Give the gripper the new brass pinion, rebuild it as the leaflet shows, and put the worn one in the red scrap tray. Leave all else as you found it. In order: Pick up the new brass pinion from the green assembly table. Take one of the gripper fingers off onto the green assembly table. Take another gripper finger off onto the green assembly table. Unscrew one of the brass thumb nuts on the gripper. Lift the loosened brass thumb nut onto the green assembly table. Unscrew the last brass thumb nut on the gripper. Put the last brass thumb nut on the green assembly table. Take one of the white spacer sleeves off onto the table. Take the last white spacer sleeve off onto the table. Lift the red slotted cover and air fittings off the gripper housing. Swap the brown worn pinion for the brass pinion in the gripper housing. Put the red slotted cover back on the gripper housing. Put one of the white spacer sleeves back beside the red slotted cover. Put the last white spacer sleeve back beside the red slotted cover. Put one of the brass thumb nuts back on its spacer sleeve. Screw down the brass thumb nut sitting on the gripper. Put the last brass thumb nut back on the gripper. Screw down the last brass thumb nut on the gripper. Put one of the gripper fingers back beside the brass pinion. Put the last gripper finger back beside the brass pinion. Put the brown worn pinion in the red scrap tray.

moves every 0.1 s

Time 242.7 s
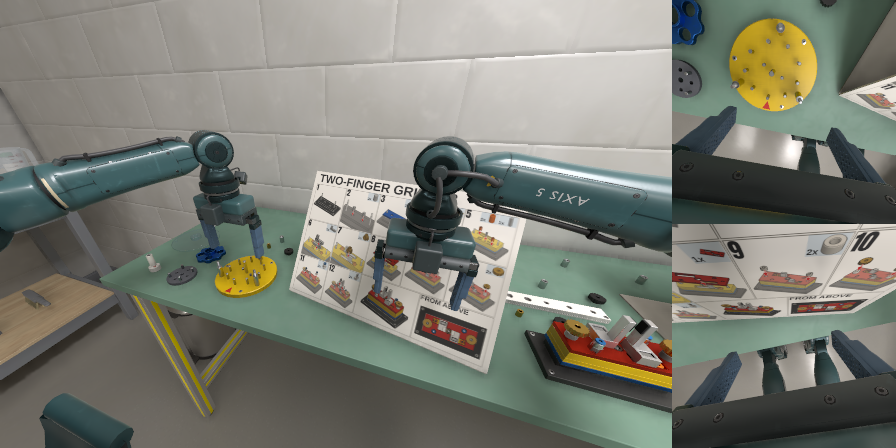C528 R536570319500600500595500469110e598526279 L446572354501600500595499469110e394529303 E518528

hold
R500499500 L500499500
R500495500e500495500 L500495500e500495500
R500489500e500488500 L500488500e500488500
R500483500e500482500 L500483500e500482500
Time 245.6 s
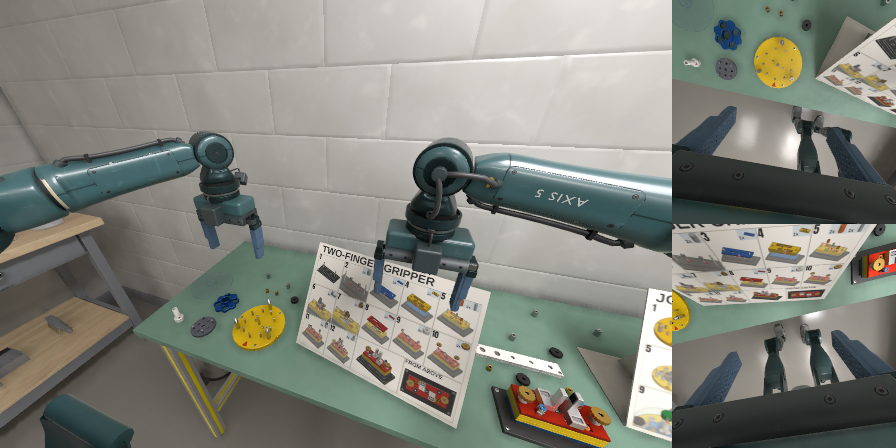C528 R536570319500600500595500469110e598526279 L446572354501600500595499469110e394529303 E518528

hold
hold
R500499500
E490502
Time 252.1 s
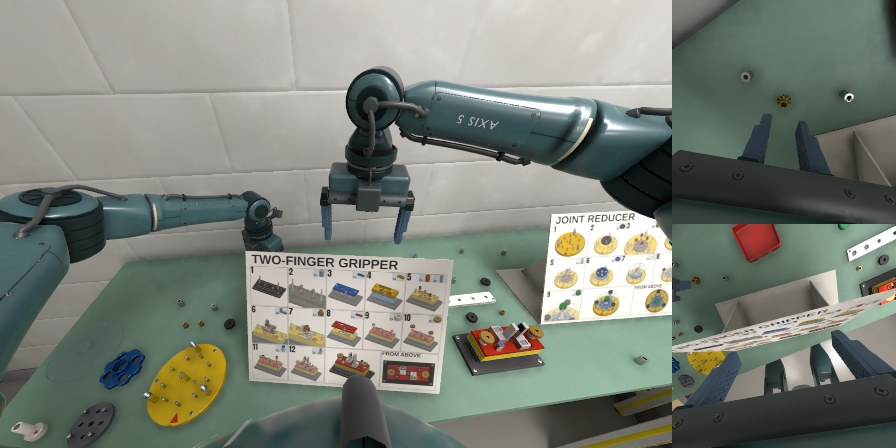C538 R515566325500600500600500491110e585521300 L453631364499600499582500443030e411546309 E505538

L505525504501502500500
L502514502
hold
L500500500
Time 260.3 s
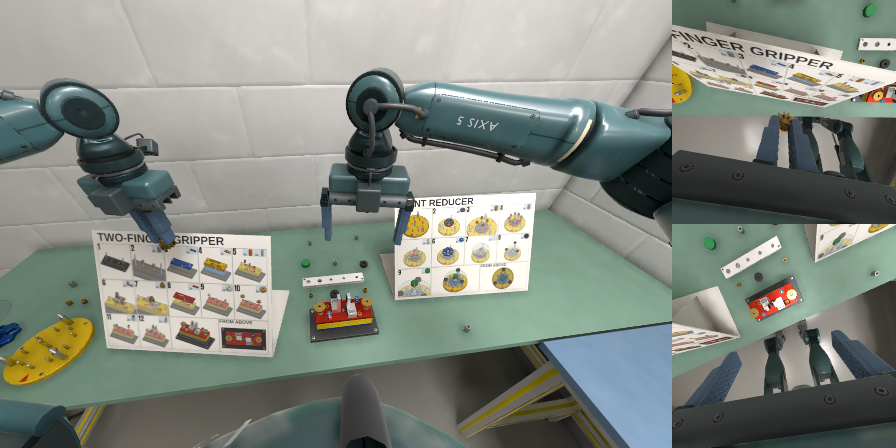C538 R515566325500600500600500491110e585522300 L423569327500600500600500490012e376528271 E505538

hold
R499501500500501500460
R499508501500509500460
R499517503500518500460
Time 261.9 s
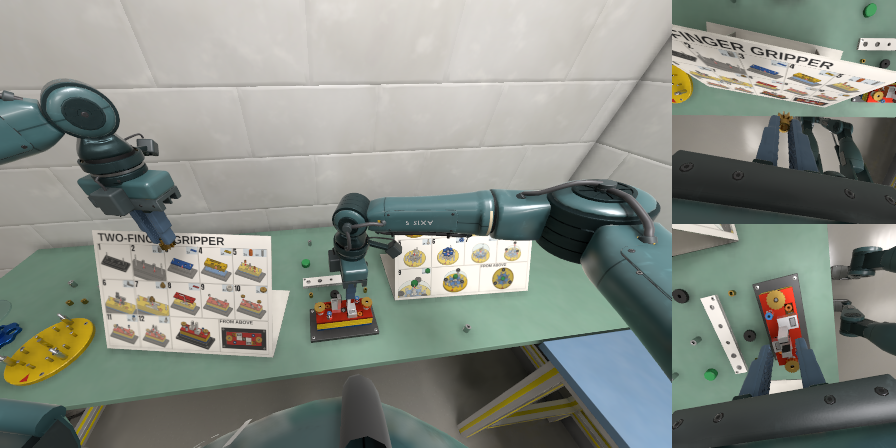C538 R511612332500600500512500401029e579541304 L423569327500600500600500490012e376528271 E505538

hold
hold
R500507500
R500515500
R500518500
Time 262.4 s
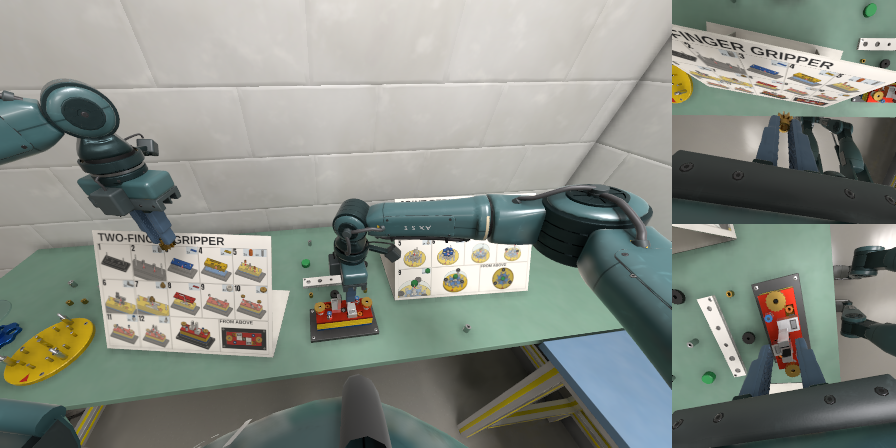C538 R511615331500600500512500401029e578543304 L423569327500600500600500490012e376528271 E505538

R500515500
R500514500
R500513500
R500508500
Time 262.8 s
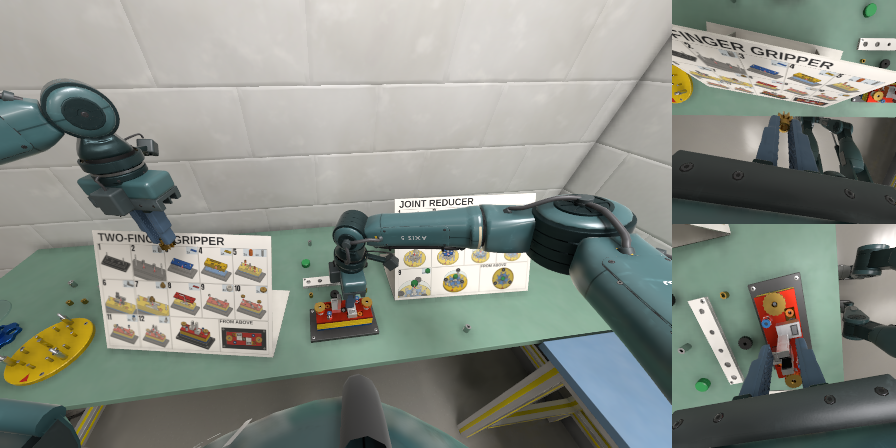C538 R511621332500600500512500401029e578546305 L423569327500600500600500490012e376528271 E505538

hold
R500500500
R500500500500500500471
hold
hold
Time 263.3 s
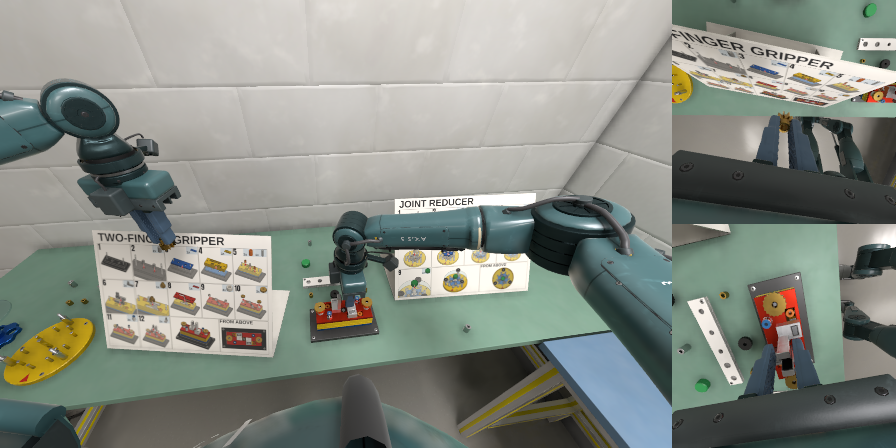C538 R511621332500600501512500401022e577546304 L423569327500600500600500490012e376528271 E505538

hold
hold
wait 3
R500495500
R500490500
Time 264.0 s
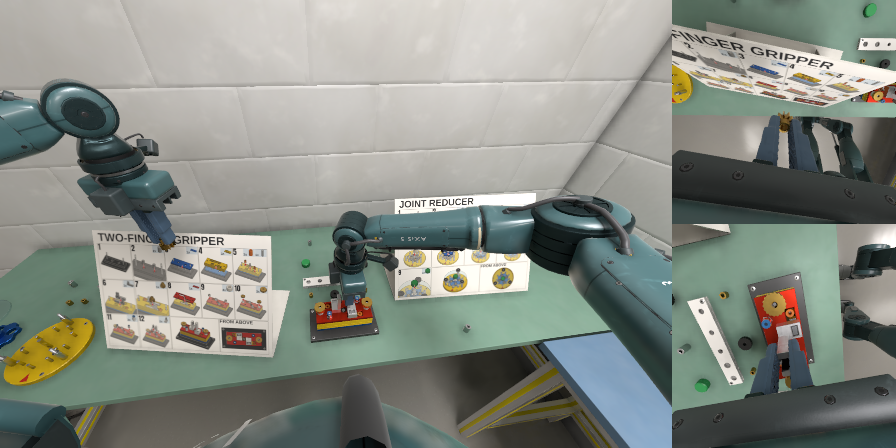C538 R511621331500600501512500401013e577546304 L423569327500600500600500490012e376528271 E505538

R500485500
R501485500
R502481500
R504476501
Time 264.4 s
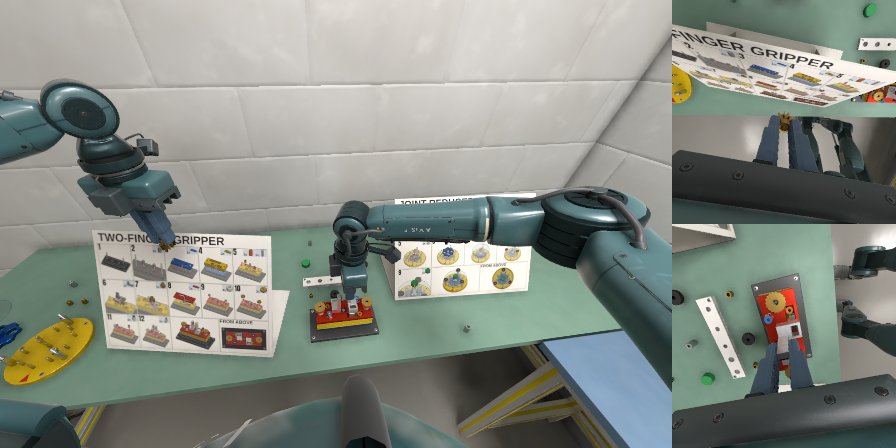C538 R511615332500600501512500401013e579543304 L423569327500600500600500490012e376528271 E505538

R514470502
R526469504
R541479506
R551493507
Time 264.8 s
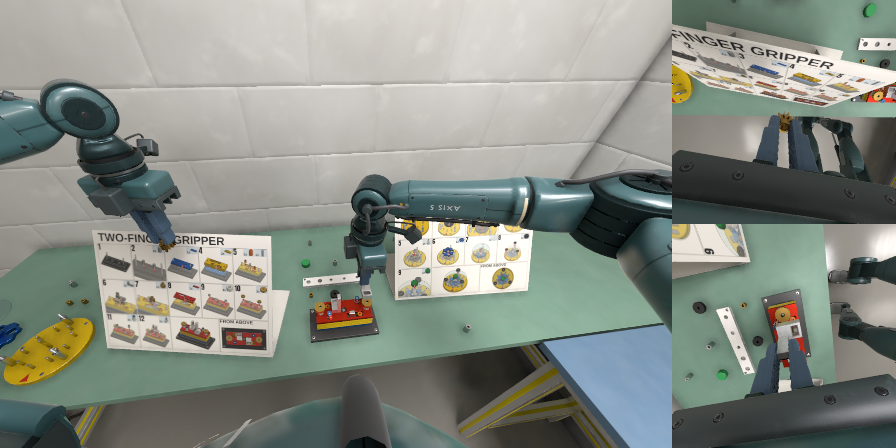C538 R521603333500600501512501401013e588537301 L423569327500600500600500490012e376528271 E505538

R555500508
R556500508
R555500508
R556500508e532497477
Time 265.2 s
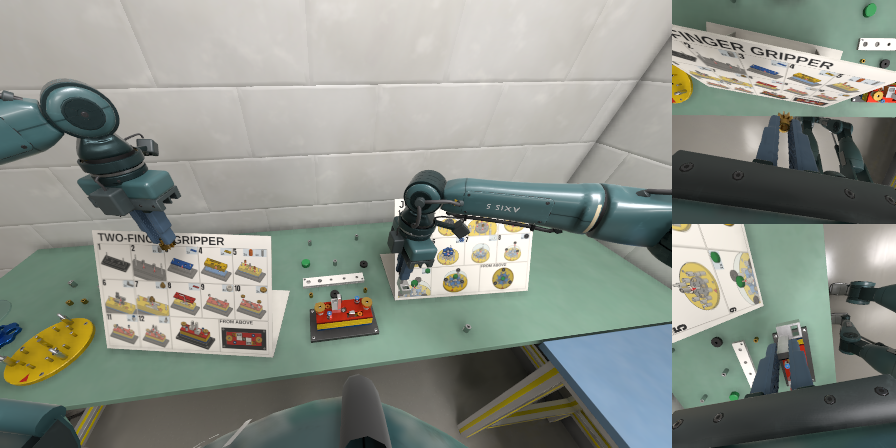C538 R542603336500600501512501401013e605537292 L423569327500600500600500490012e376528271 E505538

R556500508
R556500508
R555501508
R554502508
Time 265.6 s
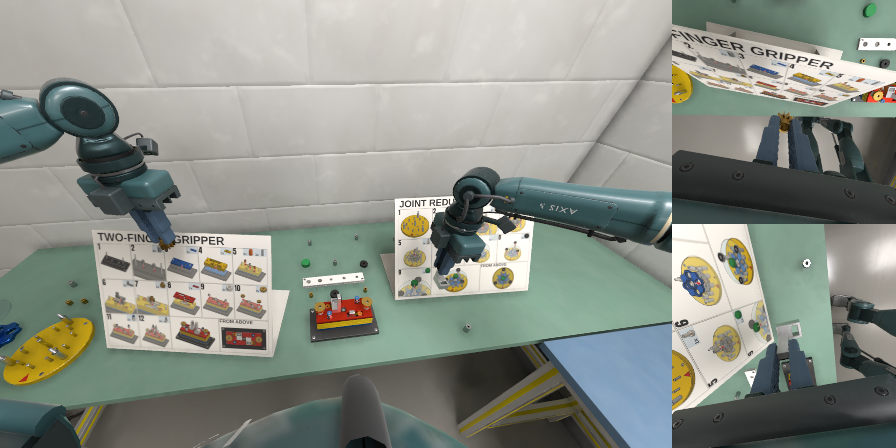C538 R568603339500600501512501401013e616537283 L423569327500600500600500490012e376528271 E505538

R551510507
R544521506
R529537504
R513548502e499516501
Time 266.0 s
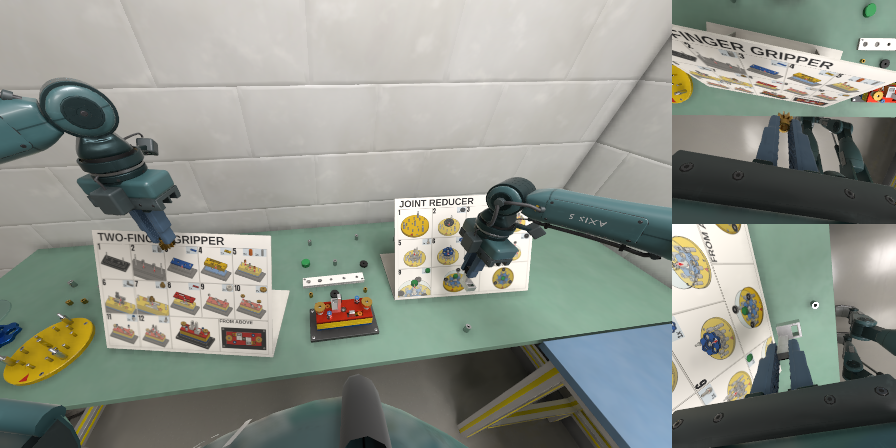C538 R586611342500600500512500401013e621541277 L423569327500600500600500490012e376528271 E505538

R503552500e495518505
R500548500e493518507
R499538500
R499526500
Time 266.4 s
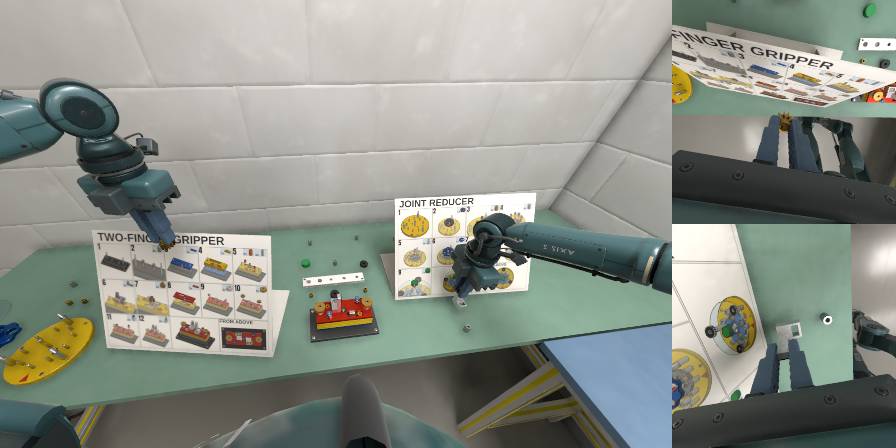C538 R587631342500600500512500401013e618548280 L423569327500600500600500490012e376528271 E505538

R499513500
hold
hold
hold
R500502499
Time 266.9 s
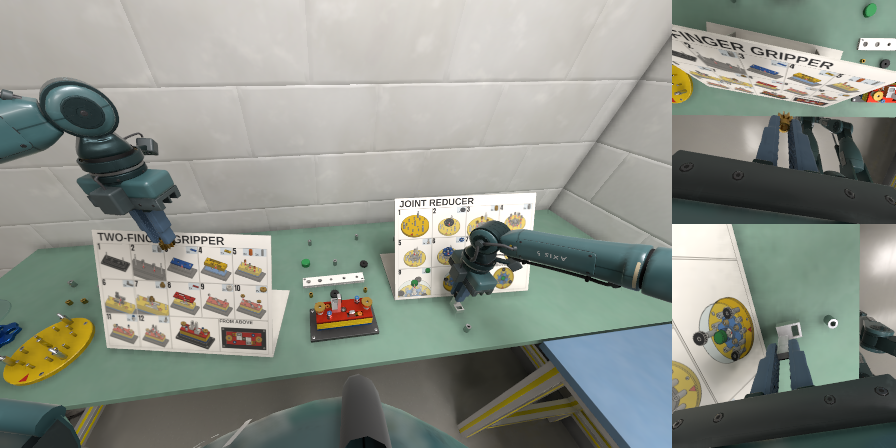C538 R587634342500600501512501401013e618550280 L423569327500600500600500490012e376528271 E505538

R500506499
R501508499
R501507500
R500504500
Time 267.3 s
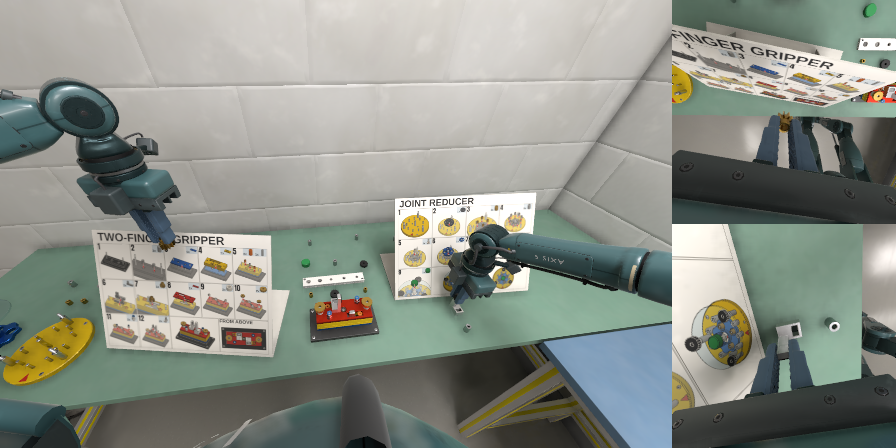C538 R587637342500600501512501401013e617551280 L423569327500600500600500490012e376528271 E505538

hold
hold
R500501500500500501515
hold
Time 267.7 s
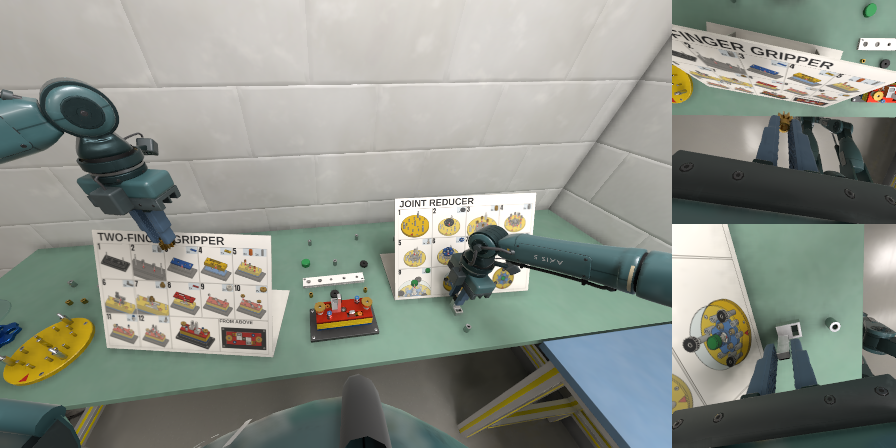C538 R587637342500600500512501401023e617551280 L423569327500600500600500490012e376528271 E505538

hold
R500500500
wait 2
R500491500
R500481500
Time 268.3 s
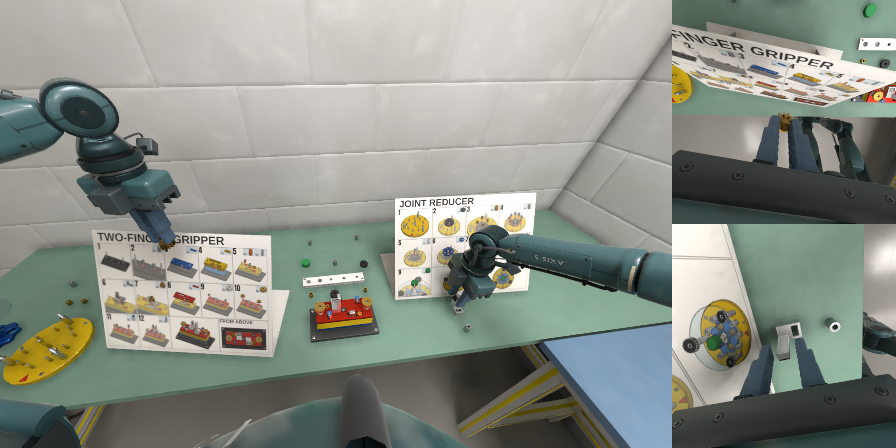C538 R587636342500600500512500401028e617551280 L423569327500600500600500490012e376528271 E505538

R500475500
R499473500
R497466500
R491459500
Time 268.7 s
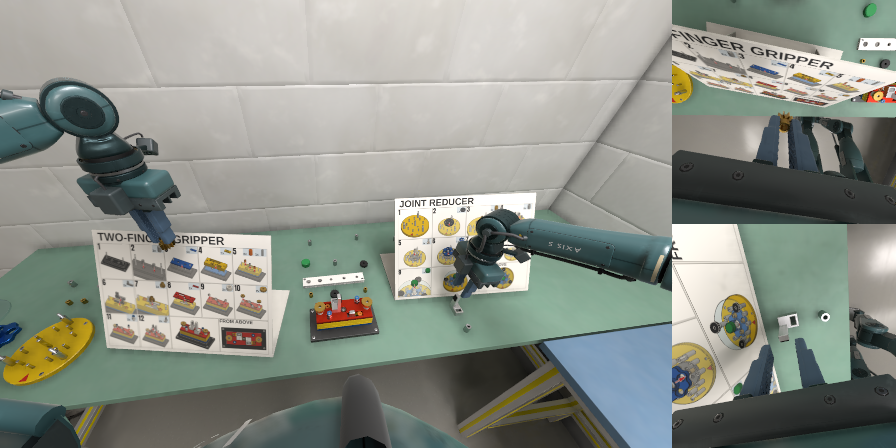C538 R586624342499600501512501401028e620546278 L423569327500600500600500490012e376528271 E505538

R476464497
R461475494
R451488493e485493518
R448496493e480495521
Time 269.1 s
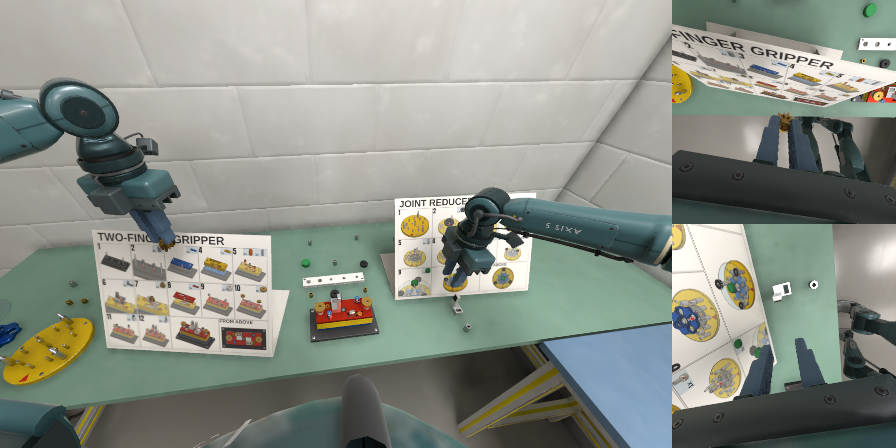C538 R572613340500600501512501401028e617541282 L423569327500600500600500490012e376528271 E505538

R446500493
R446501492
R446501492
R445500493500500500500
